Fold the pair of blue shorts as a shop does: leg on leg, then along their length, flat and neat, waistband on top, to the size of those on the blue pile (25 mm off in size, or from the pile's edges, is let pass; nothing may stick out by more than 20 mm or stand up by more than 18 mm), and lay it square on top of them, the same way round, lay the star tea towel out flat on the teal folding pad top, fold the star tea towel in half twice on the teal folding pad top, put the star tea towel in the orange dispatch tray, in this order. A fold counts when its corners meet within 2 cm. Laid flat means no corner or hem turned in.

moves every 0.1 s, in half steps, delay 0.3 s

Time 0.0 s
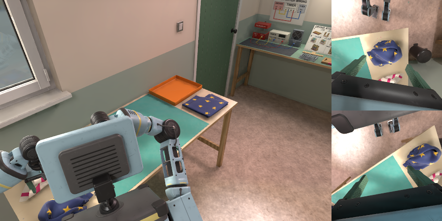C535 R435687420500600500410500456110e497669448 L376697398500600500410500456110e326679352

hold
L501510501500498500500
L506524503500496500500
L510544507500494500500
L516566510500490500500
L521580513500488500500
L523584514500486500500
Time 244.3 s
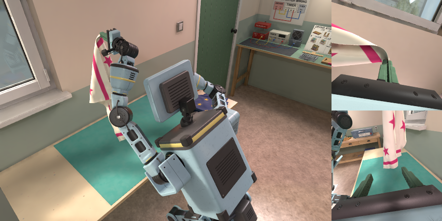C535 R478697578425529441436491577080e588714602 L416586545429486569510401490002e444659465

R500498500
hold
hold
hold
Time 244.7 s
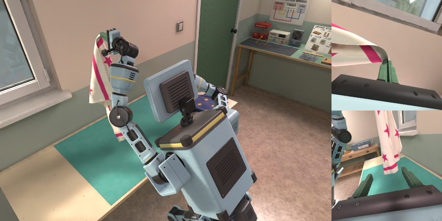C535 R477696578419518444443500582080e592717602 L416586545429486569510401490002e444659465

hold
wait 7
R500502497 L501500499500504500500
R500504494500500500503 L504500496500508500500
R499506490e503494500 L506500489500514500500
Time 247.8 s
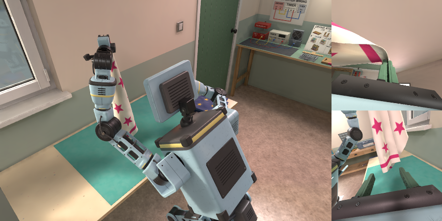C535 R476704566424517437436500577068e591719602 L427586529492486599501401486002e429668455

R499508490500496500497 L511498486500522500500
R498508487500496500507 L513500487500522500500
R498508484500498500507 L513500487500522500500
R498510484500498500500 L513498484500522500500
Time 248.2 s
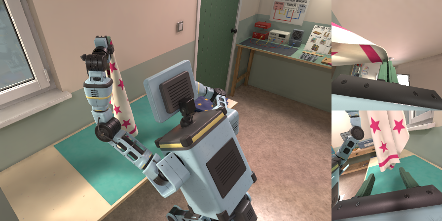C535 R476705563426517436435500576068e590720602 L429586526507486599498401486002e429669455

R500510486500498500500 L514498483501520501500
R500510486500498500500 L511500483501520501500
R500508486500496500500 L511500483500522500500
R500508486 L511500483500522500500
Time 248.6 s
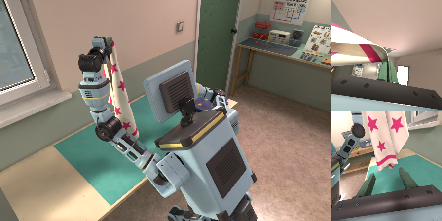C535 R476707560427517434433500574065e589721602 L432586523523486596496401487002e429669456

R498508487500498500497 L511498483500522500500
R498508487500498500500 L510500484500520500500
R498508487500496500500 L511500486500520500500
R498508487 L511500486500522500500
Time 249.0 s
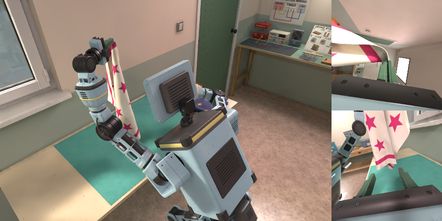C535 R476709557428517432431500573060e589722602 L434586519538486591495401487002e430668456

R498508487500498500497 L513498484500522500500
R500508486500498500500 L514498483500522500500
R500508486500498500500 L513498482500522500500
R498508487500496500500 L511500483500520500500
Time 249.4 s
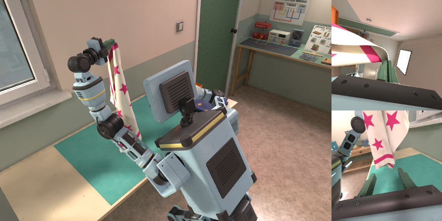C535 R475711555430517431430500571057e588723602 L437586516552486584493401488002e432666457

R499508490 L513500482500520500500
R499506490500498500500 L511500483500522500500
R499506490500498500503 L511500483500520500500
R499506490500498500503 L510500487500516500500
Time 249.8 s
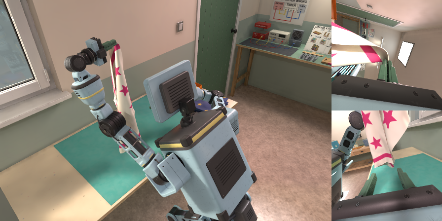C535 R475713552431517429428500570057e587724602 L439586512565486575491401489002e434663457

R500504494500498500503 L504502493500510500500
R500502497500498500495 L501502496500506500500
hold
L500500500
